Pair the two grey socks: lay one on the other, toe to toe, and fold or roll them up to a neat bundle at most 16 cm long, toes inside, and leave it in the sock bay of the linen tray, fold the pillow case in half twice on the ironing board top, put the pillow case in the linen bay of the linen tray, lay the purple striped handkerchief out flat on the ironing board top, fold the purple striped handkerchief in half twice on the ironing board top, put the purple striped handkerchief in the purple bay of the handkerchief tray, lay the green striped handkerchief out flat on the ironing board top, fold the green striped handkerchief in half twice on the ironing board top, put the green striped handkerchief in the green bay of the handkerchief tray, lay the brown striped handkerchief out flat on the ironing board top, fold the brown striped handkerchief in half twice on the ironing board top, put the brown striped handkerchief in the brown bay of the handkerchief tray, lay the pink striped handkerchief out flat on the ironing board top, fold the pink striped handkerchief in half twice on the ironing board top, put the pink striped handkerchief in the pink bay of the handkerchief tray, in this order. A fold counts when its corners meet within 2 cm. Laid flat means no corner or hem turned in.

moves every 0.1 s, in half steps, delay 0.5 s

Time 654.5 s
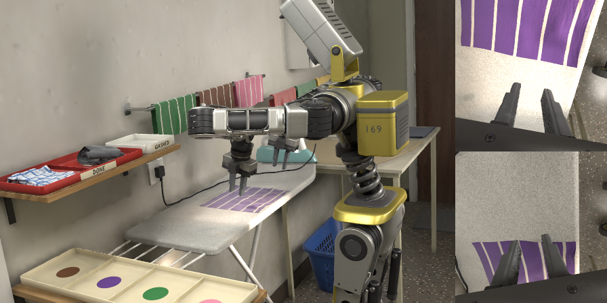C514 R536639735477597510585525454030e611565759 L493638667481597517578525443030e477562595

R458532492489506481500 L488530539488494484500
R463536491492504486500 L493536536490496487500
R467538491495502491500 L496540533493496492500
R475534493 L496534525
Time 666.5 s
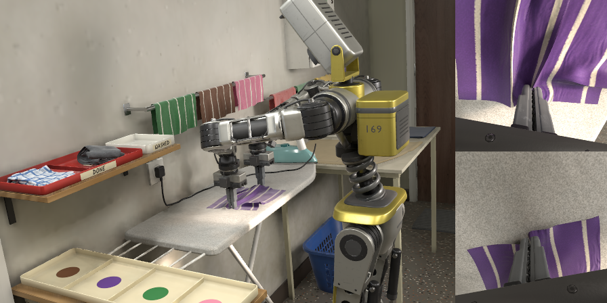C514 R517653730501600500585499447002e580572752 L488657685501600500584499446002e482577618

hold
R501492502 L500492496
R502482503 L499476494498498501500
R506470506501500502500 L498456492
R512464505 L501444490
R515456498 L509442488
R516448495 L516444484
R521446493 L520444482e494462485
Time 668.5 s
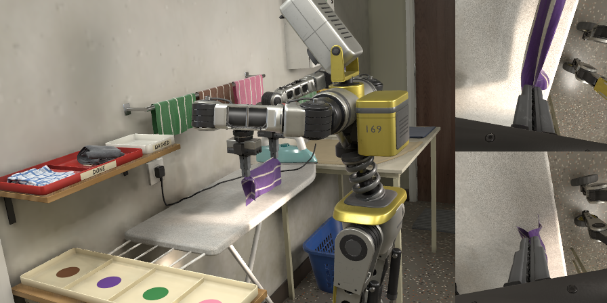C514 R534624720496600502585504447002e597557757 L505625674496600503584505446002e479558607

hold
R503502501500502500500
hold
hold
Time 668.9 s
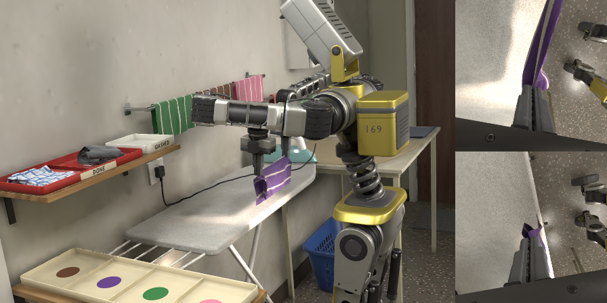C514 R543623714492600505584510447002e602557758 L514625668492600506584510447002e479555606

hold
hold
hold
hold
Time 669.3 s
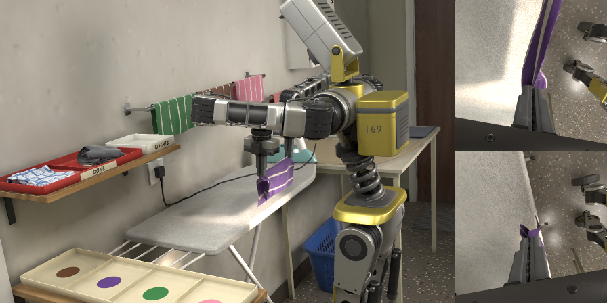C514 R544624714491599505584510447002e603557758 L515625667492599506584510447002e479555607

hold
hold
hold
hold
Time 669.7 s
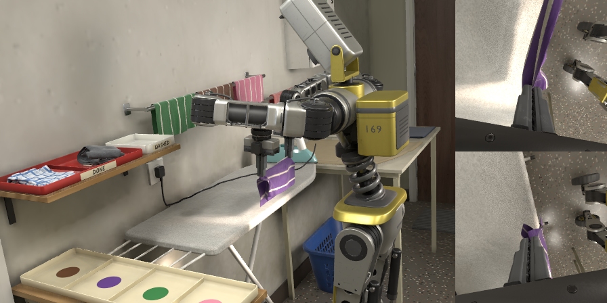C514 R544624714491599505584510447002e603557758 L515625667492599506584510447002e479555607

hold
hold
hold
hold
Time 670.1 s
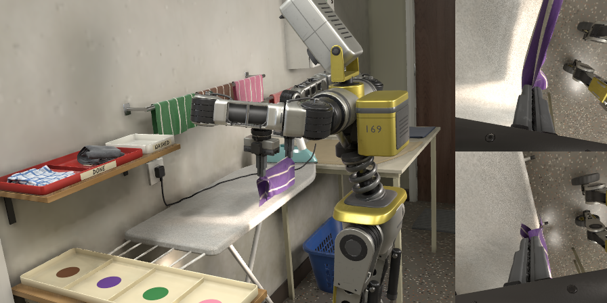C514 R544624714491599505584510447002e603557758 L515625667492599506584510447002e479555607

hold
hold
hold
hold
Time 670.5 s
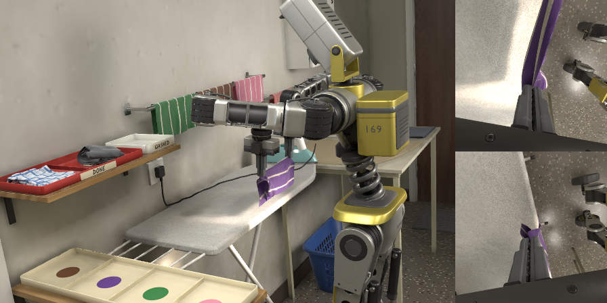C514 R544624714491599505584510447002e603557758 L515625667492599506584510447002e479555607

hold
hold
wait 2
R511506496501500497500 L506504494
R520514491500500496500 L513508490496500498500
